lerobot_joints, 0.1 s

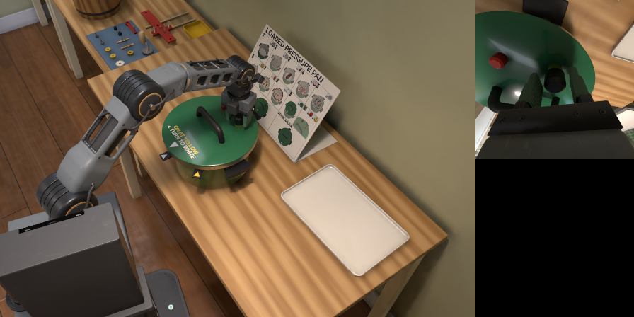R joints 68 46 68 0 65 161, 275 -531 202, 0 0 -100, -76 -65 0, 48. Torso joints 543. Base. Camera -696 -168 1254, 60 -22 -77, -35 -94 0
{"j1.pos": 67.9, "j2.pos": 46.4, "j3.pos": 68.1, "j4.pos": -0.2, "j5.pos": 65.5, "j6.pos": 161.5, "grip.pos": 51, "t1.pos": 543.2, "forward.pos": 0.0, "left.pos": 0.0, "turn_left.pos": 0.0}

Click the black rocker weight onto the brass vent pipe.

{"j1.pos": 67.8, "j2.pos": 46.1, "j3.pos": 67.7, "j4.pos": -0.2, "j5.pos": 66.2, "j6.pos": 161.5, "grip.pos": 51, "t1.pos": 543.3, "forward.pos": 0.0, "left.pos": 0.0, "turn_left.pos": 0.0}
